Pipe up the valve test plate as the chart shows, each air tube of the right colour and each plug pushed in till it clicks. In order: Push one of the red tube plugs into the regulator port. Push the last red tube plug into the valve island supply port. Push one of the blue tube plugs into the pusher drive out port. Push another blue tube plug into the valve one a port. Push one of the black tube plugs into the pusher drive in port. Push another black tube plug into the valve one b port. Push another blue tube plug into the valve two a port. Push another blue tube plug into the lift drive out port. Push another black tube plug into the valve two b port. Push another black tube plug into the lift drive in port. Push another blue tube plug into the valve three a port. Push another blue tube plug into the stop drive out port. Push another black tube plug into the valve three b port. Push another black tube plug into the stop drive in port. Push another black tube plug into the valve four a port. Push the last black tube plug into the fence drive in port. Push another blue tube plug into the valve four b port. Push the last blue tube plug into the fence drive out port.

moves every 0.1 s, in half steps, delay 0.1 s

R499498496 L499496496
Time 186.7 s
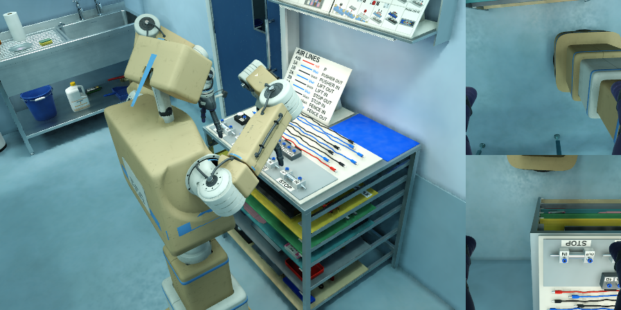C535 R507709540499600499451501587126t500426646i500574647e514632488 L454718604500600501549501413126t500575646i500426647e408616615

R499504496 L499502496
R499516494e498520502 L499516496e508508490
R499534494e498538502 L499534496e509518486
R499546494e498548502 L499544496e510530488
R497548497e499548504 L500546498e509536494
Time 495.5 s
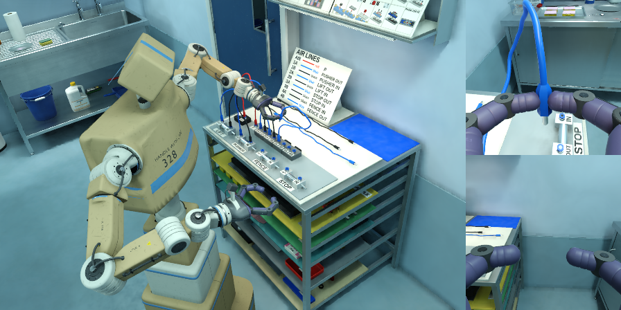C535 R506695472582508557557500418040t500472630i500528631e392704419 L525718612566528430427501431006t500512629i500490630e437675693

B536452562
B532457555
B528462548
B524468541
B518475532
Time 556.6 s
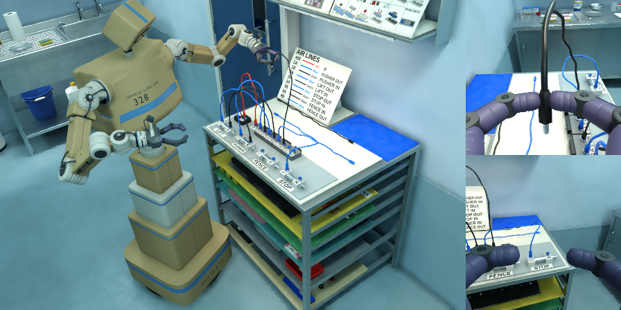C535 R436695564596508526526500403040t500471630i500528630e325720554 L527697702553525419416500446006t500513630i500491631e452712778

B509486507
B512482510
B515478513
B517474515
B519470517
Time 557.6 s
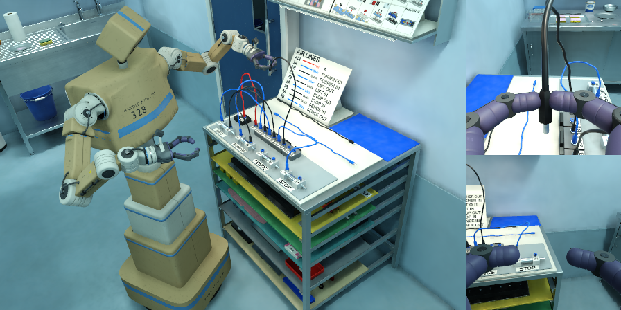C535 R448695540593508536536500407040t500471630i500528630e338720518 L523697687561525424422500437006t500513630i500491631e441712755

B534451528
B535449529
B537446531
B538444532
B540442534
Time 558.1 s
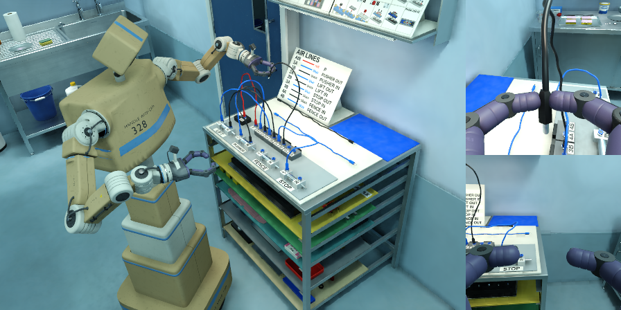C535 R462695517589508546546500411040t500471630i500528630e355720484 L521697671569525431429500429006t500513630i500491631e432712730

B541441534
B543439536
B541440535
B542439535
B544437536
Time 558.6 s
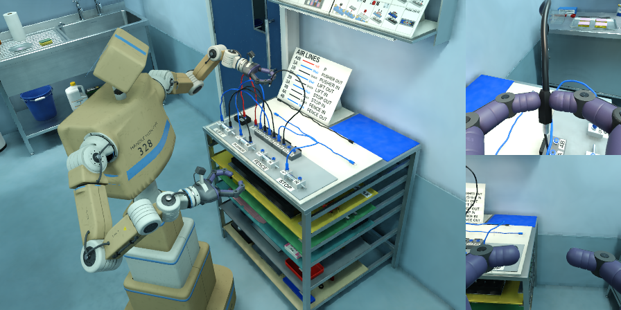C535 R482695491582508557557501418040t500471630i500528630e381720445 L521697652577525441439500421006t500513630i500491631e425712699

B543438536
B543438536
B542439535
B541440534
B541440535
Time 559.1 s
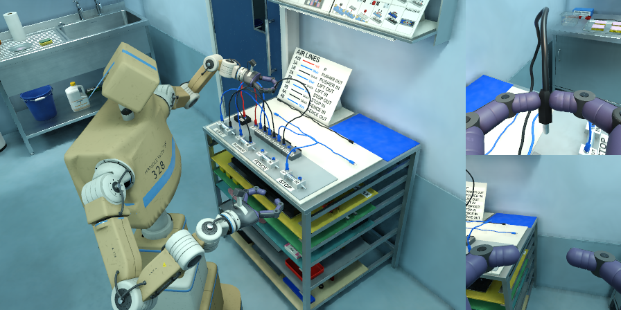C535 R504695470574508566567501425040t500471630i500528630e412720408 L524697634583525451449500414006t500513630i500491631e422712666

B540442534
B540443533
B537446531
B536448530
B533452528
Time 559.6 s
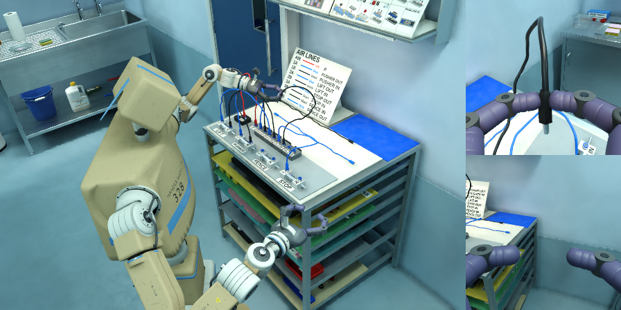C535 R532695450564508576576500435040t500471630i500528630e446720378 L529697615589525463462500408006t500513630i500491631e423712635

B532453527
B530456525
B527460523
B526462522
L496498501 B523465520
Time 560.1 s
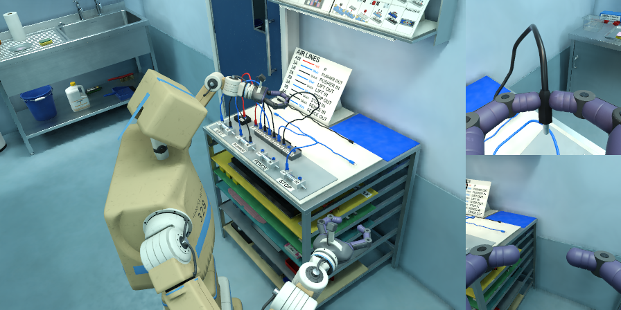C535 R553695437557508582582501443040t500471630i500528630e475720358 L534697601593525472471500404006t500513630i500491631e427712612

B520470517
B518473515
B515478513
B512481511
B509486508
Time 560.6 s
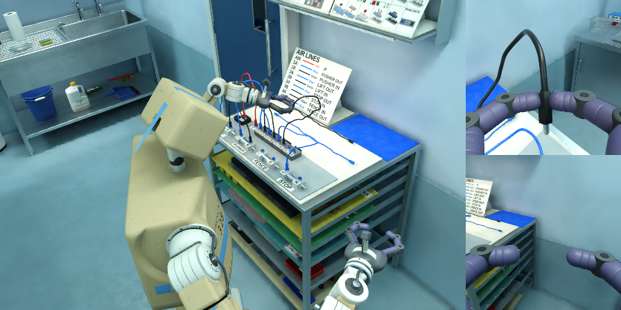C535 R568695430551508585586501448040t500471630i500528630e494720346 L538697593594525478477500403006t500513630i500491631e431712596

B507490505
B504494503
hold
hold
hold
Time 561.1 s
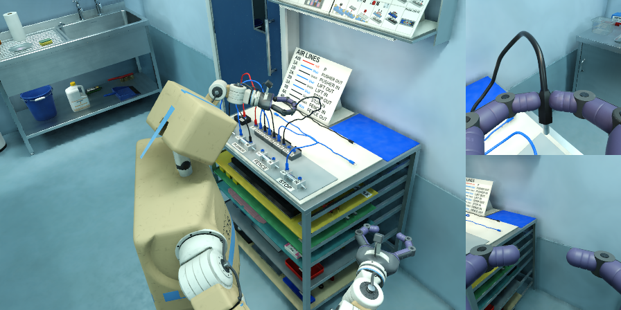C535 R572695429550508586587501450040t500471630i500528630e500720343 L539697590595525479479500402006t500513630i500491631e432712592

hold
hold
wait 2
Li500520486
hold
hold
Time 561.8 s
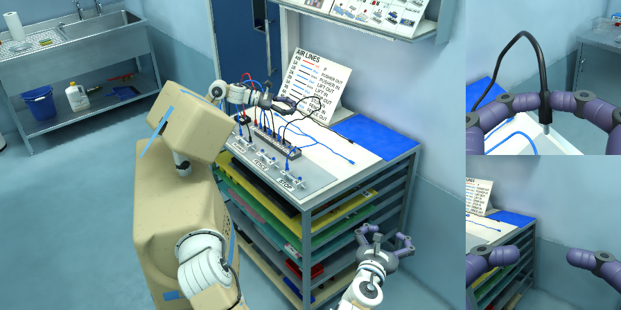C535 R572695429550508586587500450040t500471630i500528630e500720343 L539697591595525479479500402006t500513630i500491631e432712592

hold
hold
hold
hold
hold
hold
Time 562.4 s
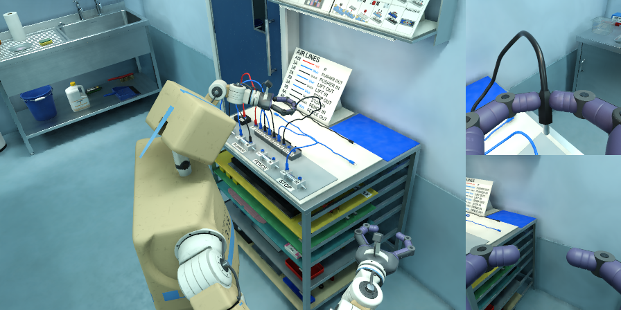C535 R572695429550508586587500450040t500471630i500528630e500720343 L539697591595525479479500402006t500513630i500491631e432712592

hold
hold
hold
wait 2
L504498483498490492500
L514500464498478484500
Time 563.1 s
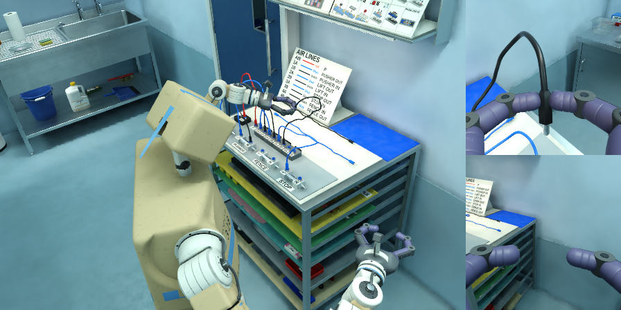C535 R572695429550508586587500450040t500471630i500528630e500720343 L539697591595524480480500402006t500513630i500491631e432712592

L523500448500464480500
L526502441499456478500
L518530451500458480500
L509568469500466484500
L503604487502478491500
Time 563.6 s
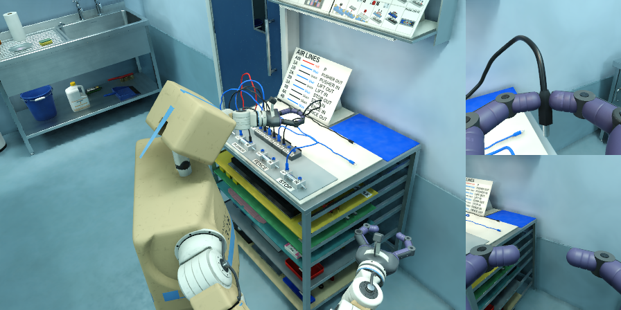C535 R572695429550508586587500450040t500471630i500528630e500720343 L545702580599507512512500401006t500513630i500491631e436733576

L502624498501488496500
L498630502502494498500
L495628503502496500500
L494626501
L496622501500498500500
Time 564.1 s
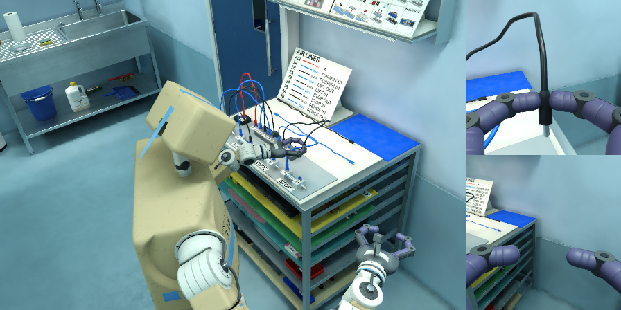C535 R572695429550508586587500450040t500471630i500528630e500720343 L546735580598505521521500402006t500513630i500491631e431750539

L498608500
L498592500500498500500
L498570500
L496548501
L498524500
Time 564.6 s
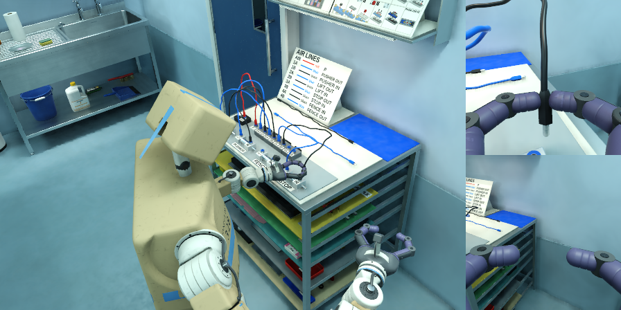C535 R572695429550508586587501450040t500471630i500528630e500720343 L546760580597504522522501402006t500513630i500491631e430751532

L498506500
hold
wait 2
L498498502
hold
L498498502
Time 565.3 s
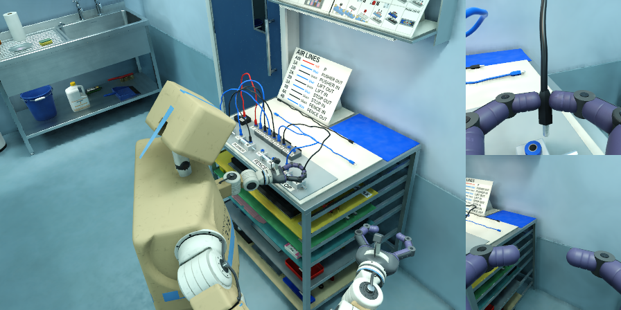C535 R572695429550508586587501450040t500471630i500528630e500720343 L546762580597505522522501402006t500513630i500491631e431751532

hold
hold
L487498507
L476496513
L476496512
L485498507
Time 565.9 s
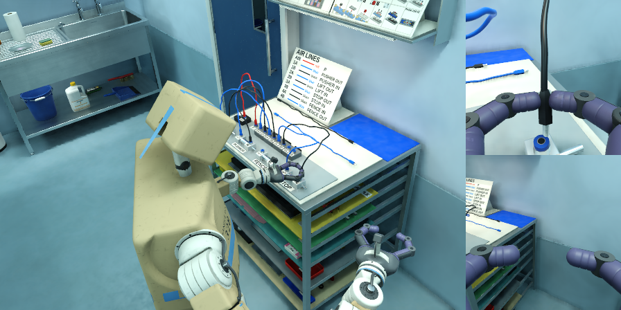C535 R572695429550508586587500450040t500471630i500528630e500720343 L543762582597505522522501402006t500513630i500491631e429751533

L493498504
hold
hold
L500502500t500486491i500521485
L502508502i500522484
L505512503
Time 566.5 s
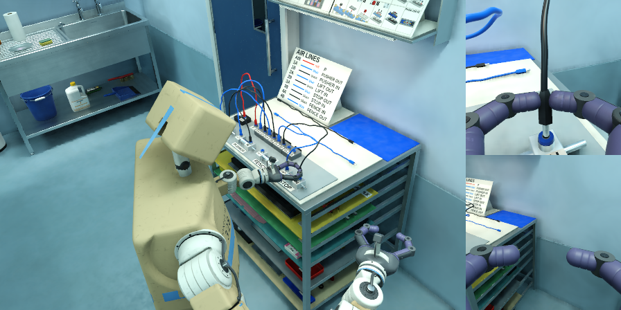C535 R572695429550508586587500450040t500471630i500528630e500720343 L542763582597505522522501402006t500513630i500491631e428750533

L507512503
L503510503
L498508502
L492508500
L487510499
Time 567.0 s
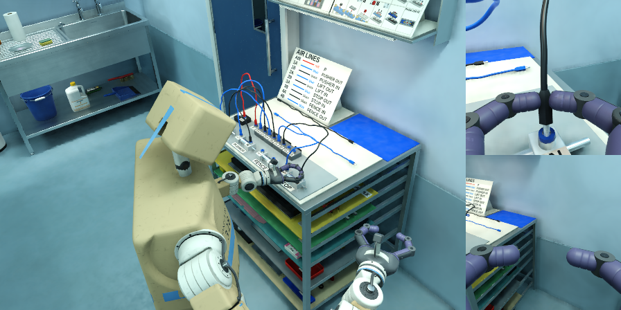C535 R572695429550508586587501450040t500471630i500528630e500720343 L543765583597504522522501402005t500513630i500491631e430751534

L487514499
L489518498
L492524500
L492528500
L494524501
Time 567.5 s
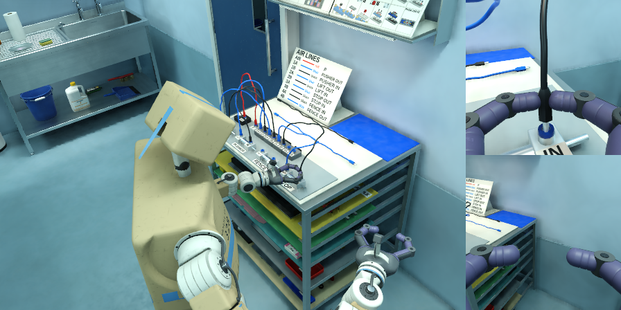C535 R572695428550508586587501450040t500471630i500528630e500720343 L542767582597504522522501402005t500513630i500491631e429750534

L496518501
L496520499
hold
L494516499
L494512499
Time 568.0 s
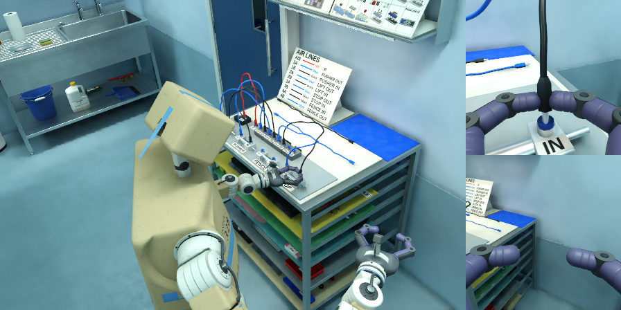C535 R572695428550508586587501450040t500471630i500528630e500720343 L542768582598503522522501402005t500513630i500491631e430751534

hold
hold
hold
hold
hold
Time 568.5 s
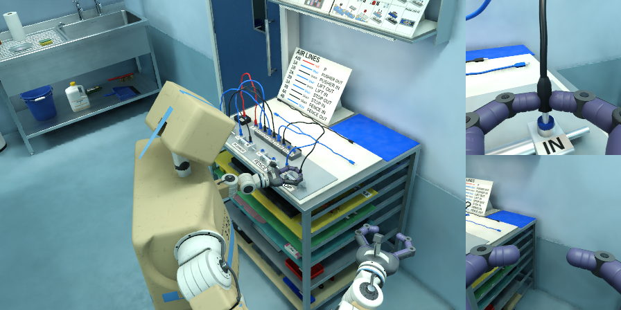C535 R572695428550508586587501450040t500471630i500528630e500720343 L542768582597504522522501402005t500513630i500491631e429751534

L494506499i500521485
L494500499
L496492501
L496486501i500520486
L494482499
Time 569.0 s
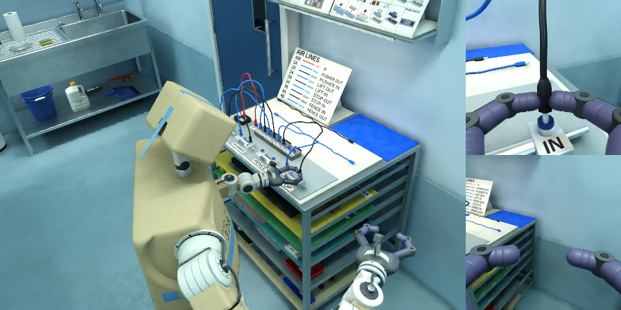C535 R572695429550508586587501450040t500471630i500528630e500720343 L542768582597505522522501402005t500513630i500491631e429751534

L491482498
hold
L496494501
hold
hold
hold
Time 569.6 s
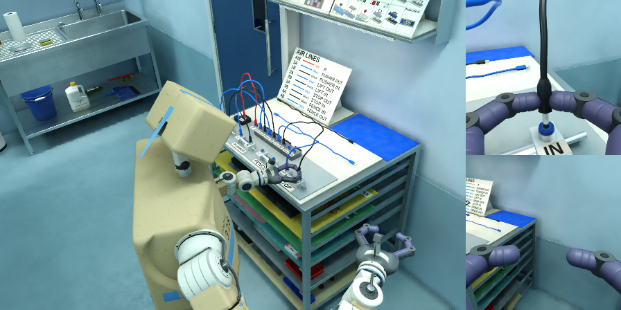C535 R572695429550508586587500450040t500471630i500528630e500720343 L541765582597505522522501402005t500513630i500491631e427750533

hold
L498500500
L500504500
L502508502i500521485
L507510503
L509512502
L506508501
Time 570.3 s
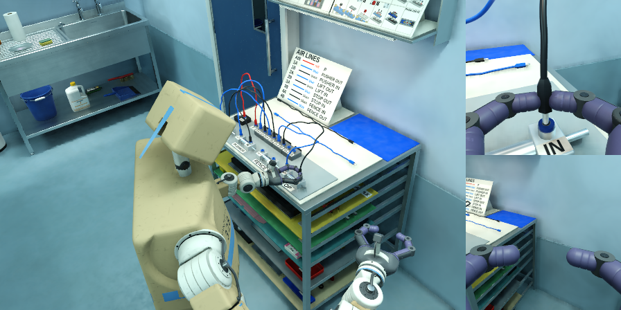C535 R572695429550508586587500450040t500471630i500528630e500720343 L542767582597505522522501402005t500513630i500491631e429750534

L500506500
L494506499
L492508500
L492508500
L494510499
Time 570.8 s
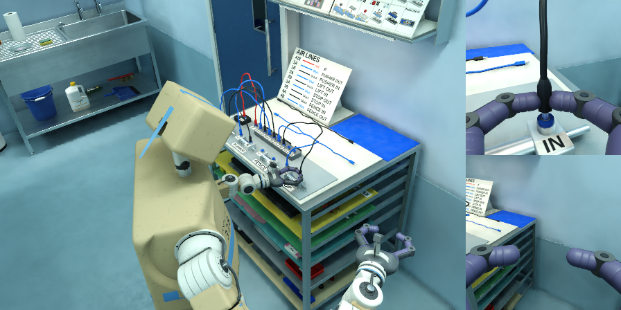C535 R572695428550508586587500450040t500471630i500528630e500720343 L542769582597504522522501402005t500513630i500491631e429751534

L494512501
L496512501
L496516501
L496520501
hold
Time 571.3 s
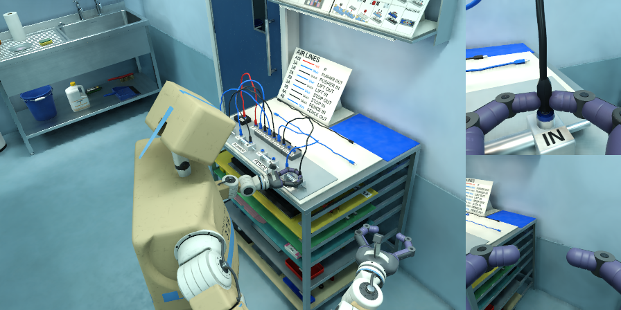C535 R572695428550508586587501450040t500471630i500528630e500720343 L542771582598503522522501402005t500513630i500491631e430751534

hold
L496508501
L496504501
hold
hold
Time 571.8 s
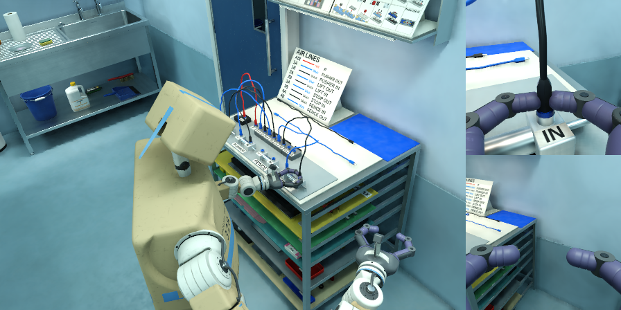C535 R572695428550508586587501450040t500471630i500528630e500720343 L542772582597504522522501402005t500513630i500491631e430751535

hold
L494502501t500489493i500517489
L494498501t500491495i500514492
Lt500493496i500511494
L496496501t500494496i500509495
Lt500494497i500508496
Lt500495497i500507496
Li500506496
Lt500496497i500506497
Lt500497498i500504498
Lt500499499i500502499
Lt500501500i500499500
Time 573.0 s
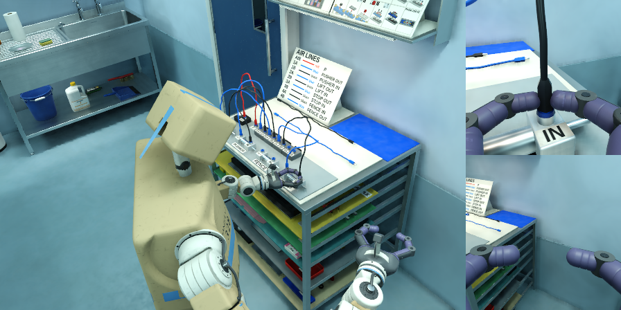C535 R572695429550508586587500450040t500471630i500528630e500720343 L542771582597504522522501402009t500515631i500489631e429751534

Lt500503500i500497500
Lt500505500i500495500
Lt500509500i500490499
Lt500504499i500492499
Lt500501499
Li500499500
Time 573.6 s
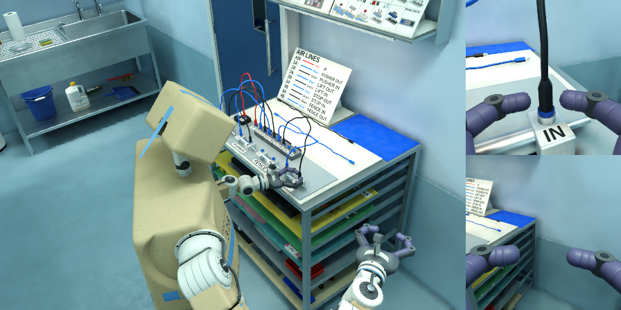C535 R572695429550508586587500450040t500471630i500528630e500720343 L541771582597504522522501402025t500522631i500481631e429750534

hold
L496496499
L491494498
L483488498
L472474494
L461458490t500506500i500494500
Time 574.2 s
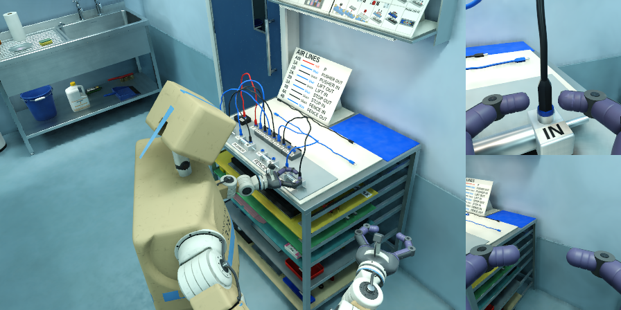C535 R572695429550508586587501450040t500471630i500528630e500720343 L540770582597505522522501402024t500521630i500480631e427750533

L463424490t500508500i500492500
L470394492
L483378498t500503500
L496378499500502498500
L498376502500510498500
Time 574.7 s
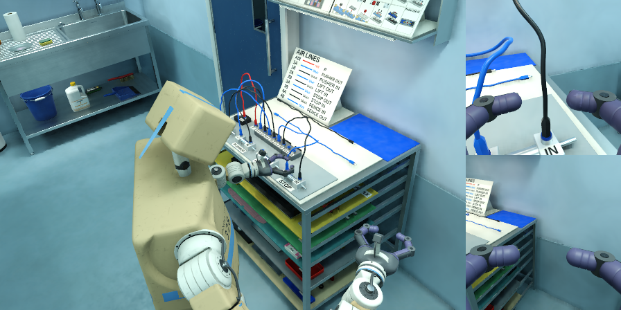C535 R572695428550508586587500450040t500471630i500528630e500720343 L532749580597505522522501402039t500529630i500473631e418749531

L500374500500518500500
L505384487500530500500
L515398466500542500500
L529422436500546500500
L540440413498546502500
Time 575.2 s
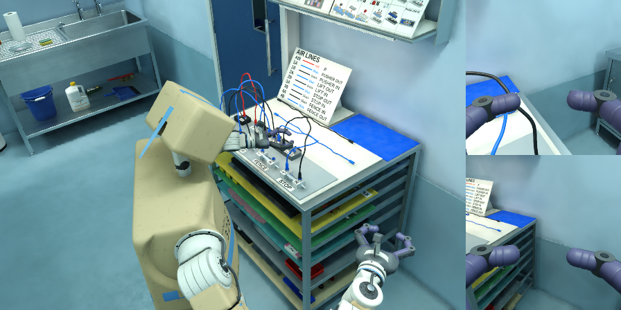C535 R572695429550508586587500450040t500471630i500528630e500720343 L534718576600506501501501400040t500529630i500472631e418741558

L544448402498542502500
L542452403500538500500
L541452401500536500500
L545450398500536500500
L545450398500538500500e610466526
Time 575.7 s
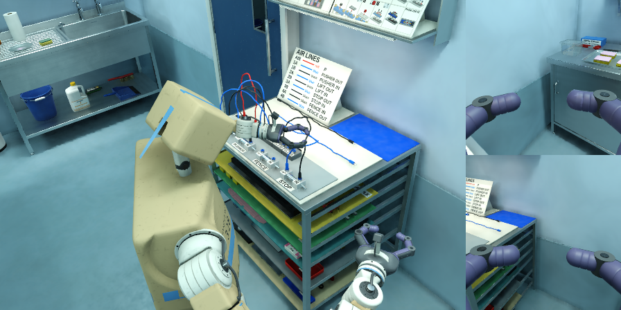C535 R572695429550508586587500450040t500471630i500528630e500720343 L545704549594507465465500406040t500529630i500472631e436732577

L544450402500540500500e614464513
L534462423500536500500e594466506
L521474448500530500500e568470501
L508484474500520500500e539482499
hold
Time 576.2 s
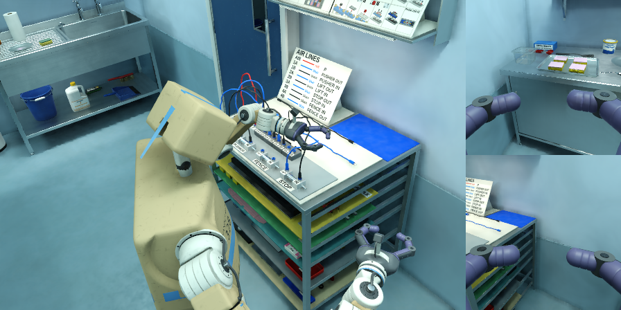C535 R572695429550508586587501450040t500471630i500528630e500720343 L555695526578508438438500422040t500529630i500472631e460724581

hold
L498498498
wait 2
L498498498
L500498498
hold
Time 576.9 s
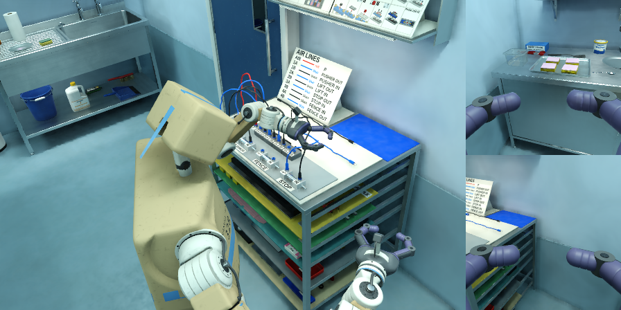C535 R572695429550508586587500450040t500471630i500528630e500720343 L556694525576508435435500424040t500529630i500472631e462723581

hold
hold
B500500502
B501502509
B502504520
L497498503 B503506530
